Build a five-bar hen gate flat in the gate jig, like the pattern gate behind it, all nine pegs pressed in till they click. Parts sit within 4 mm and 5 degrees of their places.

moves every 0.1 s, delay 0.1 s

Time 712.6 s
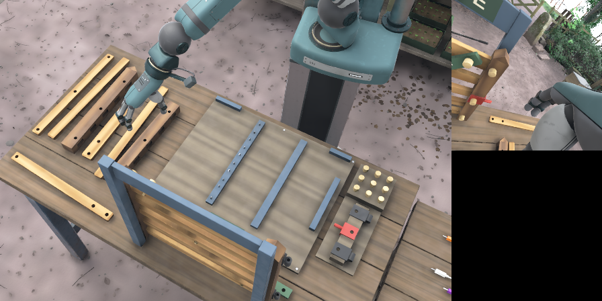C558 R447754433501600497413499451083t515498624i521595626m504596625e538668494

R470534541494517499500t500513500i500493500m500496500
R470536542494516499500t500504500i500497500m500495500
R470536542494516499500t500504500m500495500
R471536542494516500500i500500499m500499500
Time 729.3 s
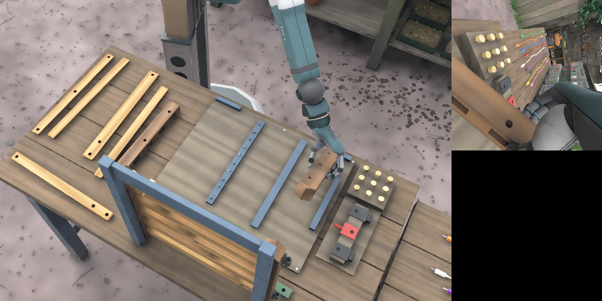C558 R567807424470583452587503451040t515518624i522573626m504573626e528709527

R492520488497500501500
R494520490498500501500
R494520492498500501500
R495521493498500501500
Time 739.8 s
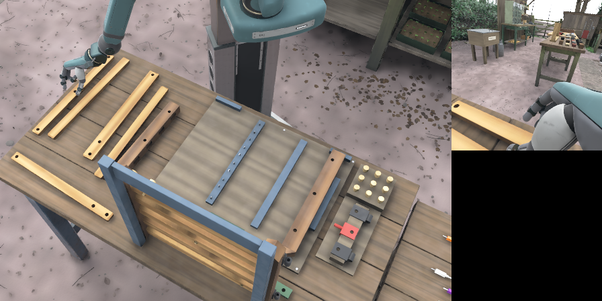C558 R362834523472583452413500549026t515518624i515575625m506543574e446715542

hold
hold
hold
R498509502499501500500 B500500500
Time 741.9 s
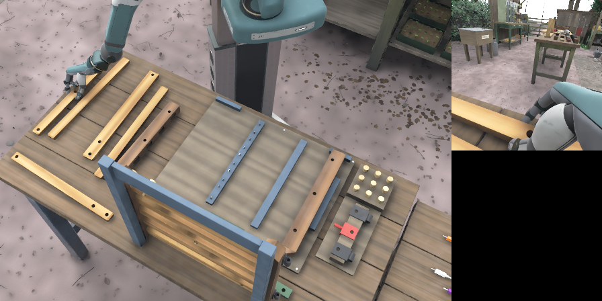C558 R360846526470582451415500553014t516525624i516565625m506544573e443727543

Rm500500497
Rm500500497
Rt501518495i502482495m500500497
Rt501511497i501489497m500500497
Rm500500497
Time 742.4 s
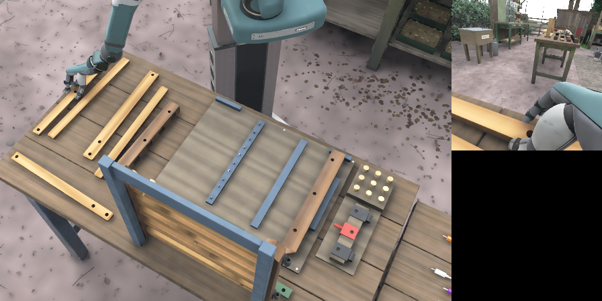C558 R360846526470582451415500553014t516526624i515565626m506544568e443727543

R501493499m500500497
R503479498500499500500m500500497
R512472490501497500500
R528474478502494499500t501513497i502488497m500501498
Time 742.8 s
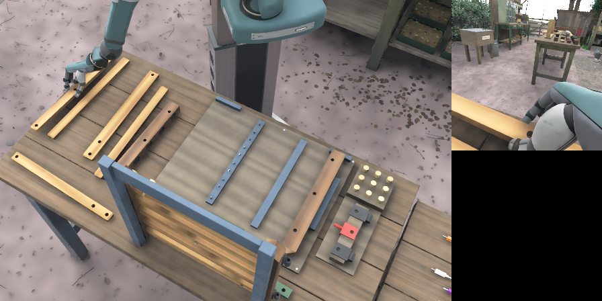C558 R360842526470582451415500553014t515525624i515565626m507544564e443723542

R539481468503491499500t501515496i502485495
R544487463503490499500t501518495i502483494
R546491462502489499500t502520495i503481494
R548491461502489499500t502522493i504479493
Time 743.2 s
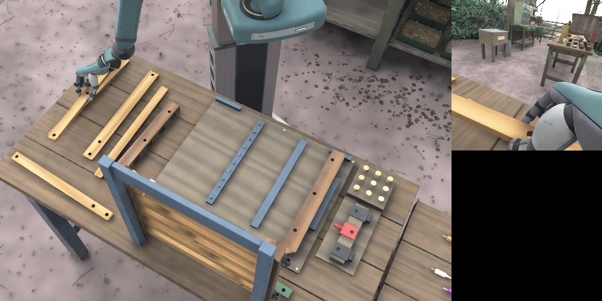C558 R378833512477584451409499541014t515525624i515565625m507545562e448710536

R550491462502489499500t502524492i504477492
R551492464502488500500
R551492466502488500500
R552491468503488499500t502523493
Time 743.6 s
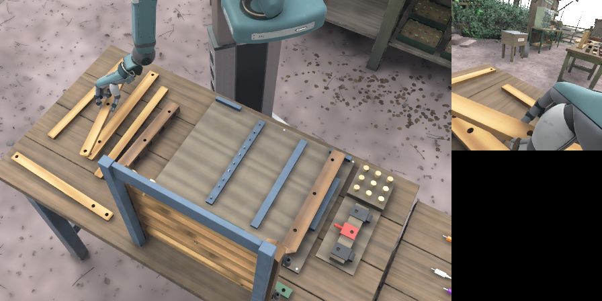C558 R400829497486586451403498525013t515527624i515565626m507545562e454702527

R554491469503487499500
R555492471503486500500
R556492472503486500500
R556492473502486499500
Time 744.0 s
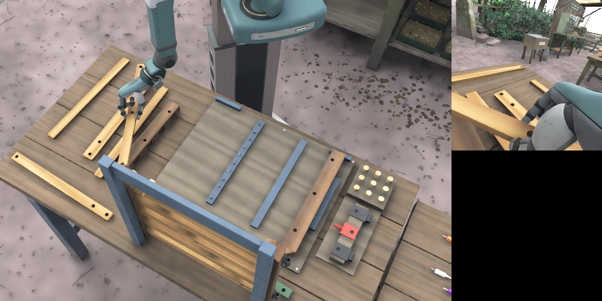C558 R423826486495588453400497505013t515526624i515565626m507545562e462695518

R557492475503485500500
R557492476503484500500
R558493476503483500500
R558494476503482500500
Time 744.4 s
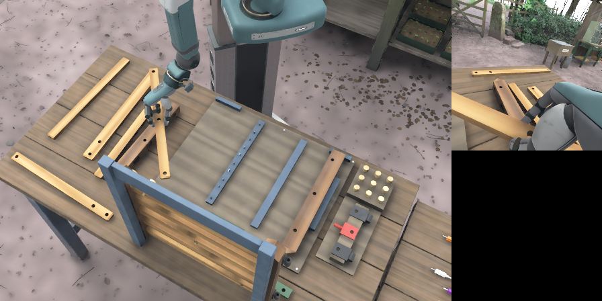C558 R447822476505590458402497483013t515526624i515565626m507545562e472689509

R558494475503481500500
R559495475503480500500
R558496475503480501500
R558497474503479501500
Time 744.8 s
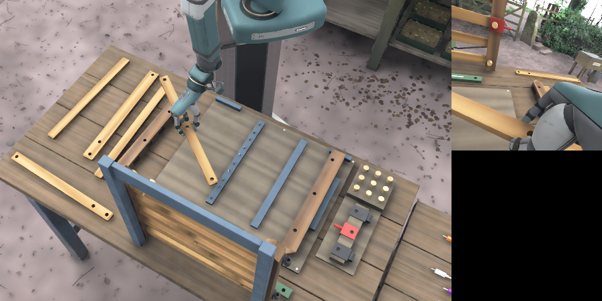C558 R468820468514592464409498459013t515526624i515565626m507545562e485685500

R558498473503479501500
R559498473503478501500
R559499474503478501500
R558500475503479501500
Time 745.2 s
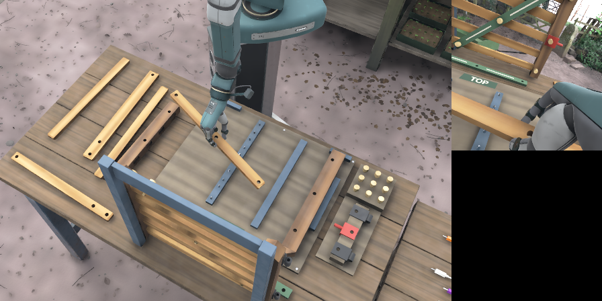C558 R495819456522595476428499430013t515526624i515565626m507545562e500683493

R552500478502482501500
R541500483501486501500
R527500489501491501500
R513500495500496500500
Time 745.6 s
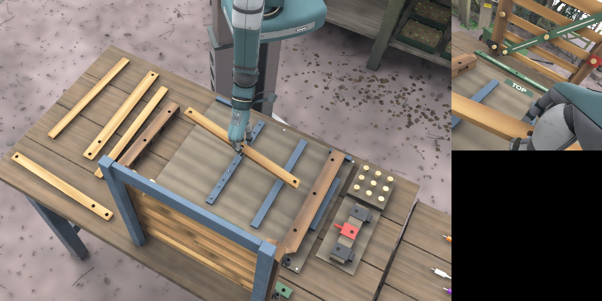C558 R514820449524596485447500415013t515526624i515565626m507545562e514682489

hold
hold
hold
hold
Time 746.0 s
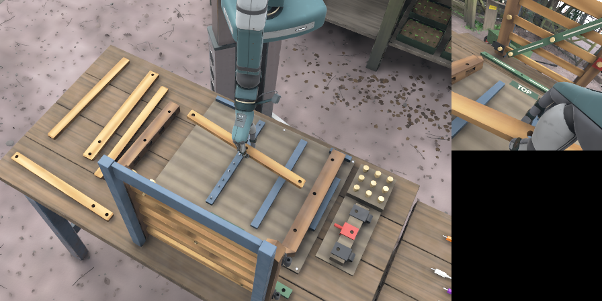C558 R516820448525596485449500414013t515526624i515565626m507545562e516682488

R501511500
R501522501
R500527502
R498525501500501500500
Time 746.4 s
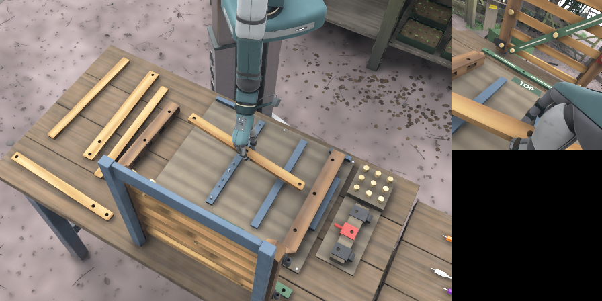C558 R517826448525596485449500414013t515526624i515565626m507545562e516687484

R497524502
R497522502
R497520502
R498517501
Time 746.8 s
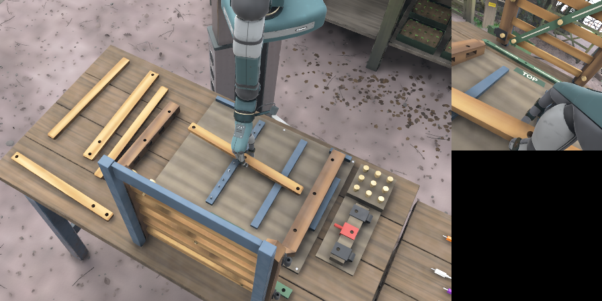C558 R516836449525596485448500415013t515526624i515565626m507545562e514698477

R500510499501498501500
R502503497501496502500t502520494i503479493
R505499496t502513497i502486496
R507499496500498500500t501510498i501489497
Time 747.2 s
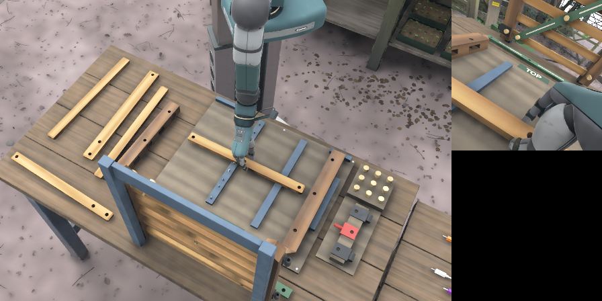C558 R516840449524596486450500413014t515526624i515565626m507545562e514702475

R505500497
R502500498
Rt501512497
hold
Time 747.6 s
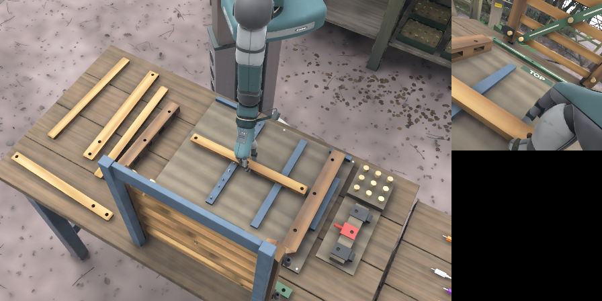C558 R518840447524596487452500412015t516525624i515565626m507545562e515702475

hold
R503499498500500499500
R505500497499500498500
R504500498
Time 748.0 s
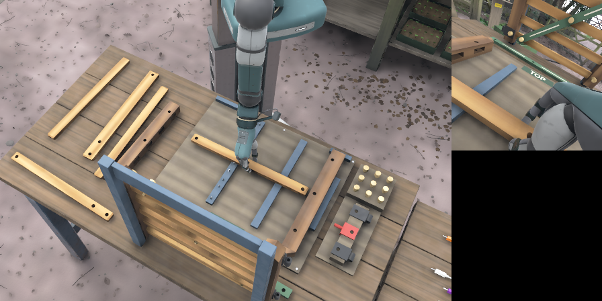C558 R519840447525596486452500412015t516525624i515565626m507545562e516702475

hold
R500499500500500500500t500514496i502487496
Rt501516495i503484495
R500500500t501520495i503481494
R502500499t501522494i503479493
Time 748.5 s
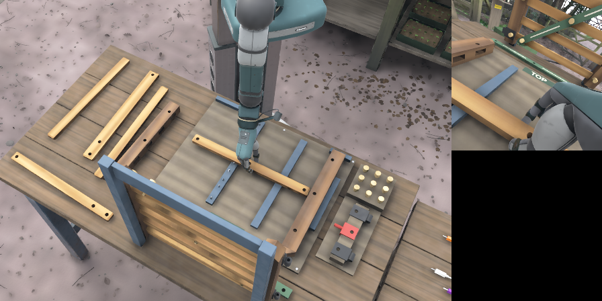C558 R520840446525596486452500412014t516526624i515565626m507545562e516702474

R504500497500500499500t502524493i504477492
R505500496499500499500
R506500497499500499500
R504499498t501524492
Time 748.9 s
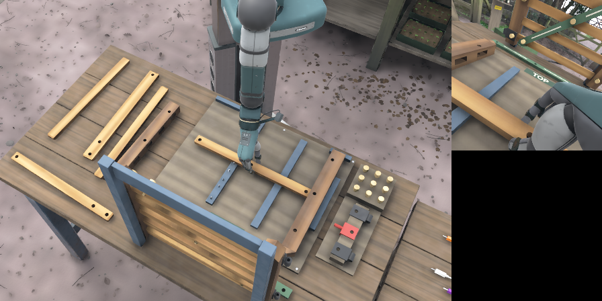C558 R521840445527595485452500412014t516526624i516565626m507545562e517703474

hold
hold
hold
R506500497498502497500
R512501494497504494500
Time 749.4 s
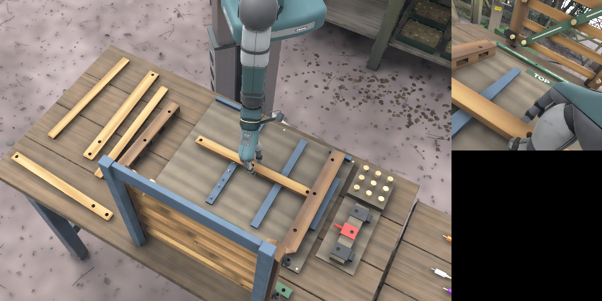C558 R522840445527595485452500412014t516526624i516565626m507545562e518703474

R513501494497503494500
R511500495497502496500
hold
hold
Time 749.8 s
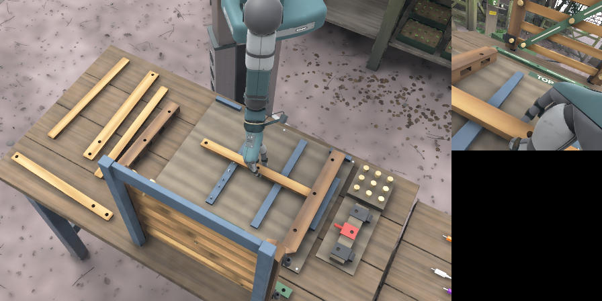C558 R526840442533592480448500415013t516527624i517565626m507545562e521705473

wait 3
R502500499500500499500
hold
hold
Rt503517495i502482494
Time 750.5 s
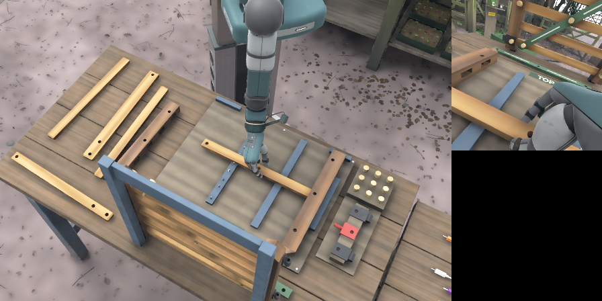C558 R527840442534592479447500415014t515526624i516566626m507545562e522705473

Rt501506499i500494499
Rt500499500i500501500
Rt500497500i501503500
Rt500495500i501505500
Rt501492500i500509500m500499505
Rt501494500i499507499m500499506
Rt501497500i499504499m500501507
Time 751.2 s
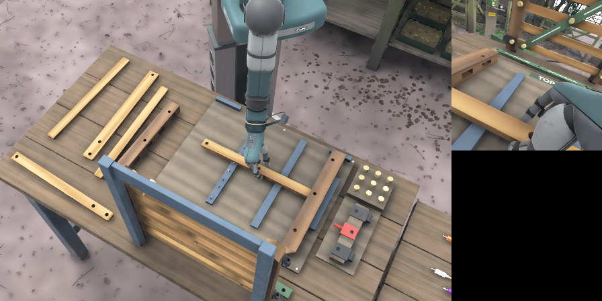C558 R528840442534592479447500415022t514521624i517571626m507544563e522705473

Rm500500506
Rt500501500i499500500m500500505
Rm500499504
hold
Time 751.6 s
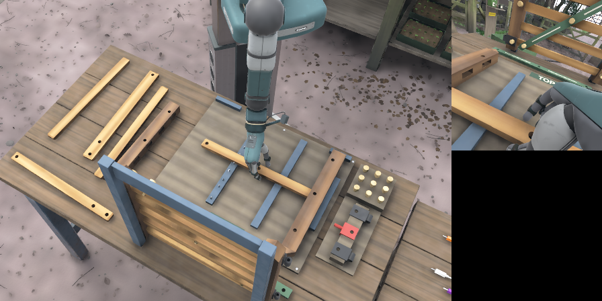C558 R528840442534592479447500415026t515518624i515575625m507544572e522705473

hold
hold
hold
R499500500500500500500
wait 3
R494489503500502500500t500499500
R485480507500505500500
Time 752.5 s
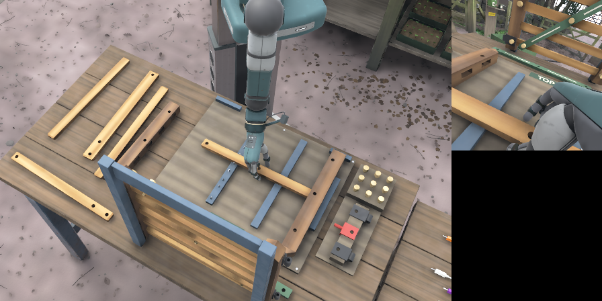C558 R527840442534592479447500415026t515519624i515575625m507543574e522705473

R470485514499510499500
R456494521498515499500
R448499524498517499500
R446500526498518499500
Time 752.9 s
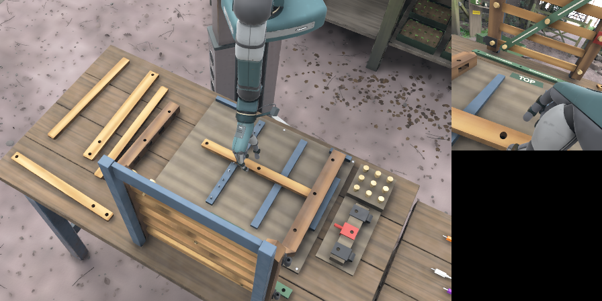C558 R515834447532591473436499423026t515518624i515575625m507543574e513700476

R447500527498519499500
R447500528498520499500
R447501529497520499500
R446501528497520500500
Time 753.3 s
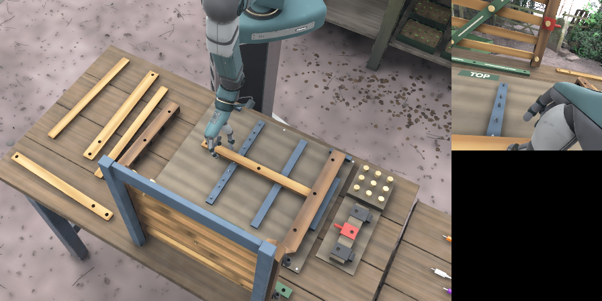C558 R493834458525589462417499444026t515518624i515575625m507543574e495702481

R445501527498520500500
R445500526498519500500
R445500526498519500500
R445501525497518500500
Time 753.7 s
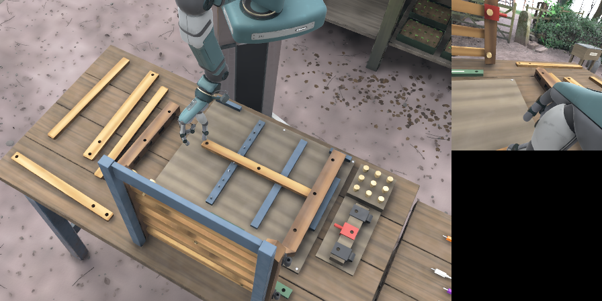C558 R470834469513587453405498470026t515518624i515575625m507543574e477704491

R445501524497517500500
R444500523497517500500
R445499524498516500500
R446500525498515500500
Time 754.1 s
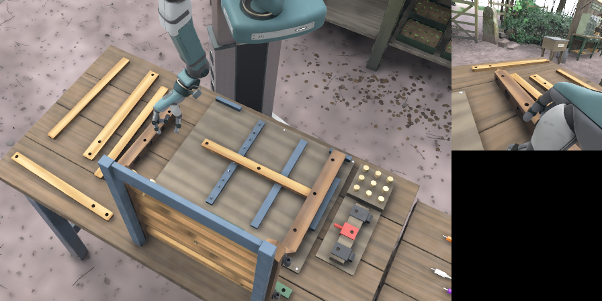C558 R446834479501585447400498496026t515518624i515575625m507543574e465704504

R446500526498514501500
R447500527498513501500
R448500529498513501500
R449500530498513500500
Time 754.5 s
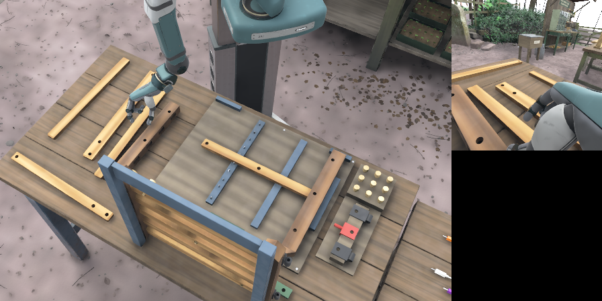C558 R423834489489583445401498517026t515518624i515575625m507543574e457705516

R450500532498513500500
R452500534498512501500
R453500535498512501500
R454500536498511501500
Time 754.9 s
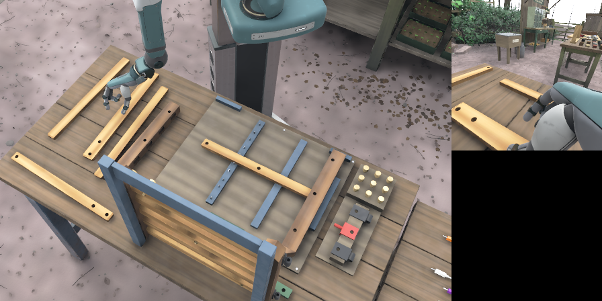C558 R401834502479581445406499535026t515518624i515575625m507543574e452706527

R455499536498510501500
R458499535498510501500
R467500530498508501500
R476500522499506501500
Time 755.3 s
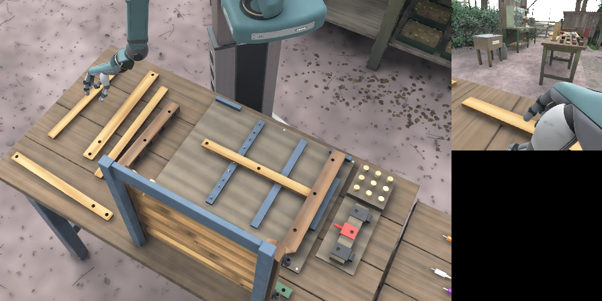C558 R382834516469579446413500549026t515518624i515575625m507543574e448710537

R488500512
R496500505
hold
hold
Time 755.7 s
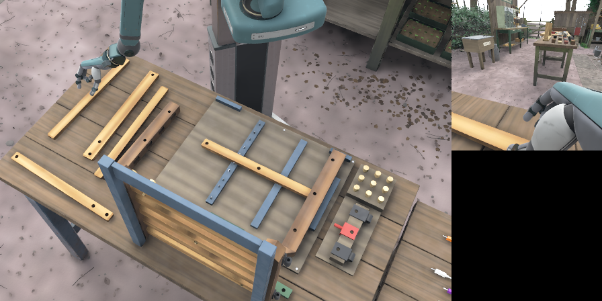C558 R375834522466578447416500554026t515518624i515575625m507543574e447712540

R500509500
R500519500
R500523500499500500500
R500522500
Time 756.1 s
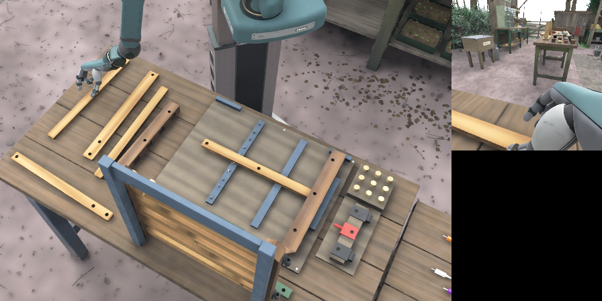C558 R375838522466578447416500554026t515518624i515575625m507543574e446715540

R500517500
R500512500500500500500
hold
hold
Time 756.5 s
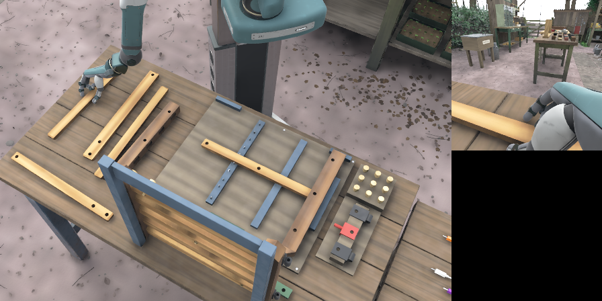C558 R375846522466578447416500554026t515518624i515575625m507543574e444723540

hold
Rt500506500i500494500
R500500500t500512500i500488500
Ri501488500
Rt500504500i501498500
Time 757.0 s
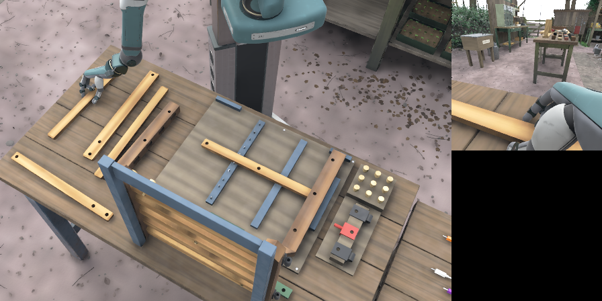C558 R375846522466578447416500554019t515523624i515570625m507543574e444723540

Rt500504498i501495498m500500499
Rt501513496i502486495m500500497
Rt502521493i503478492
Ri503480493m500500497
Rt502522493i503479493m500500497
Rm500500497
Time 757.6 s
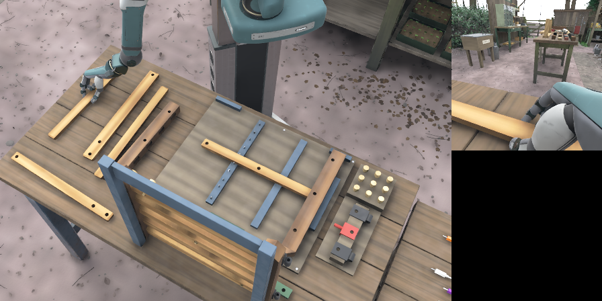C558 R375846522466578447416500554013t515527624i516566625m507544570e444723540

Rm500500497
Rt502521494m500500497
hold
R500497500m500500497
R501486499
R505474496500499500500
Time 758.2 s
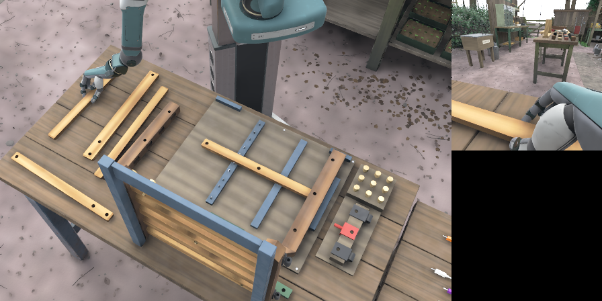C558 R375846522466578447416500554013t515527624i516566625m507544566e444723540

R518470485502495500500t503521493m500501498
R531473472503491499500
R539480464504489499500
R543486460504487499500
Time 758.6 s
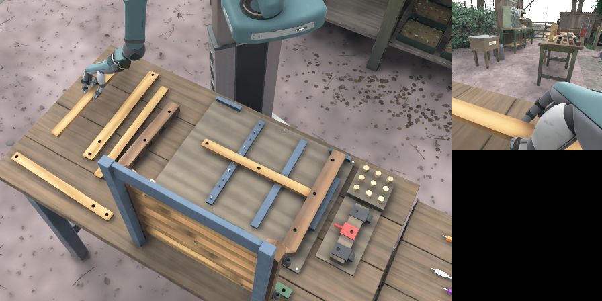C558 R382834516470579447412499548013t516527624i516566625m507545563e448710536

R545488460504487499500
R547488460504486499500
R548489461504486499500
R549489463504485499500
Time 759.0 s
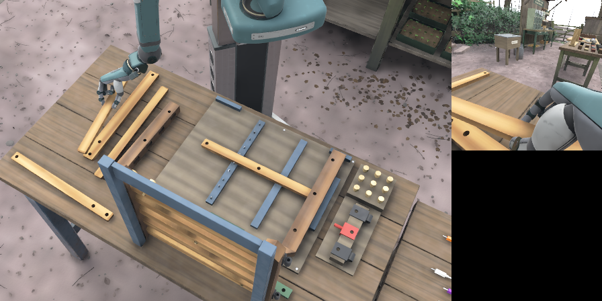C558 R401828500481583447405498530013t516527624i516566625m507545563e455701527

R550488464504485499500
R551488465504484500500
R552489466504483500500
R553490466505483500500
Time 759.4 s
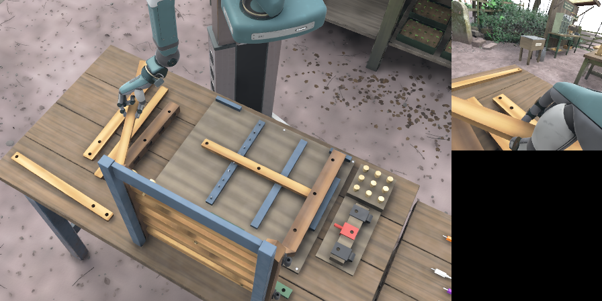C558 R423823485493586450400497509013t516527624i516566625m507545563e464693517

R553490466505482500500
R553490466505481500500
R553491465505481500500
R553492465504480501500
